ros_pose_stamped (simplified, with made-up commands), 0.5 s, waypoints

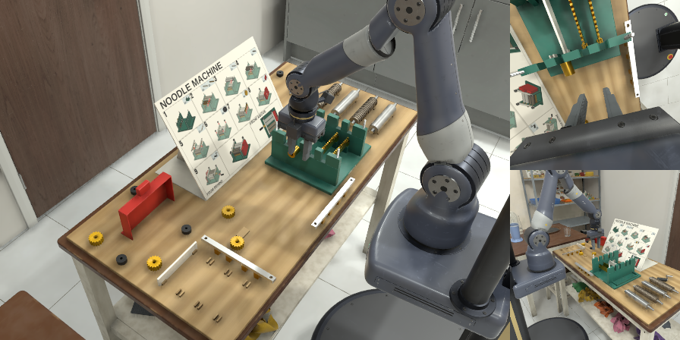R 434 -50 911, 0 -1 -100, -100 10 0, 32. Base. Camera 46 876 1791, 35 -63 -69, -87 -50 1
pose: {position: {x: 0.4343, y: -0.0501, z: 0.9107}, orientation: {x: 0.672, y: -0.741, z: 0.003, w: 0.005}}
gripper: {position: 0.0323}
base: {forward: 0.0000, left: 0.0000, turn_left: 0.000}

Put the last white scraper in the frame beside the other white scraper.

pose: {position: {x: 0.4927, y: 0.1217, z: 0.8727}, orientation: {x: 0.672, y: -0.741, z: 0.002, w: 0.001}}
base: {forward: -0.0001, left: 0.0000, turn_left: 0.000}
